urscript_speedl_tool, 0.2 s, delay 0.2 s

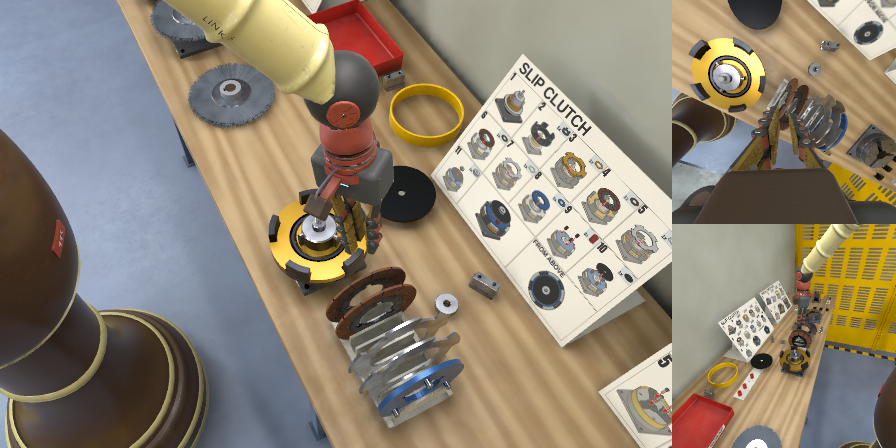R 36 719 433, 12 99 -7, 87 -14 -46, 16. Base. Camera 962, 0 84 54, 100 0 0

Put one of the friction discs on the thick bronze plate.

speedl(in_tool([0.010, 0.025, 0.033, 0.14, -0.10, 0.51]), a=5)
rq_move(225)
set_base([0.000, 0.000, 0.00])
